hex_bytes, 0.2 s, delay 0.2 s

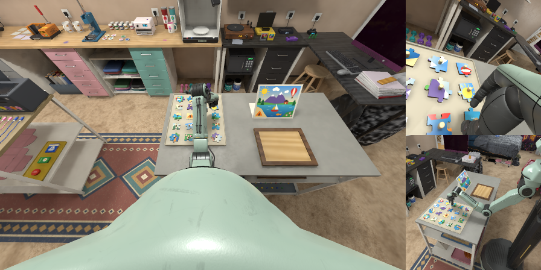R 29 668 644, -1 100 -1, 57 1 82, 16, tips 20 32 149, 20 81 150, 8 53 90, -14 48 79. Base. Head 0 57. Camera 755, -1 84 54, 100 1 0

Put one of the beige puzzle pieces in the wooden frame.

83F97A8687FC7FC926DD3800800800800800800800800800800800800800800800800800
